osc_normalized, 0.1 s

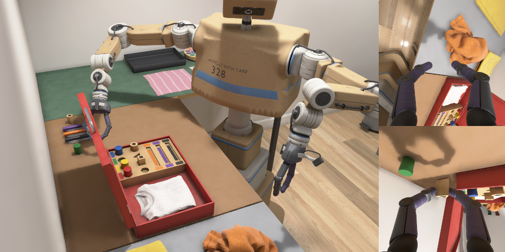R 493 -377 80, 60 37 -71, -54 84 -1, 20, tips 0 -19 146, 0 18 146. L 451 350 147, 43 -4 -90, 89 -10 44, 40, tips 0 28 146, 0 -28 147. Base. Camera 1283 555 905, -70 -45 -55, -54 84 1

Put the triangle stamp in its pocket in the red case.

[-0.051, 0.040, 0.045, -0.014, 0.000, 0.067, 0.97, 0.000, 0.000, 0.000, 0.000, 0.000, 0.000, 0.000, 0.000, 0.000, 0.000, 0.000, 0.000, 0.37, 0.000, 0.000, 0.000, 0.000, 0.000, 0.000, 0.000, 0.000, 0.000]
